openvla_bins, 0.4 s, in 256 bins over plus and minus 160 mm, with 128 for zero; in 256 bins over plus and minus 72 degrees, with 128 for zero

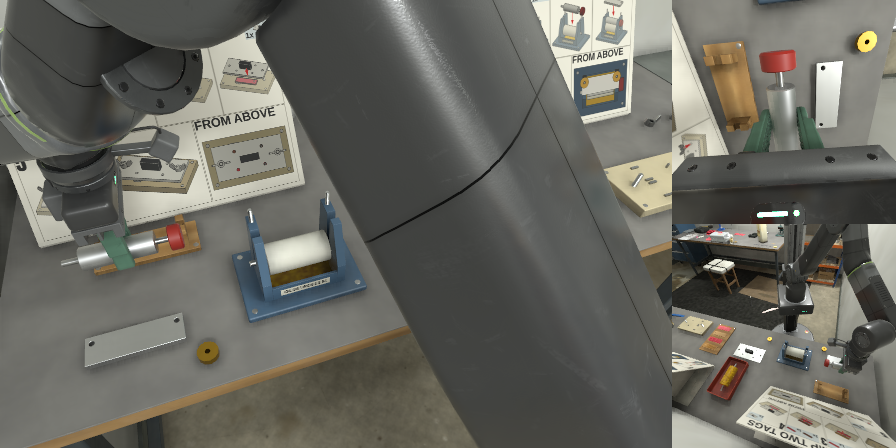R -265 30 566, -2 68 73, 34 69 -64, 29. Base. Camera 535, 2 -69 -72

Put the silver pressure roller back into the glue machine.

153 89 93 128 128 128 1 128 128 128
